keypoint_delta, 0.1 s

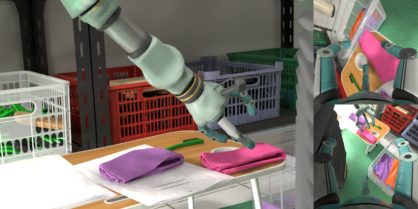R 457 139 880, -80 46 38, 53 25 81, 142, tips 0 -82 147, 71 41 147, -71 41 147. L 166 258 1024, 67 64 36, 18 33 -93, 82, tips 0 49 147, 42 -24 147, -43 -25 146. Camera 594, -1 19 98, 100 5 0

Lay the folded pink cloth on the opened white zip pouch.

R500500500 L505528508499502494500499503t500499500i500500500m500500500
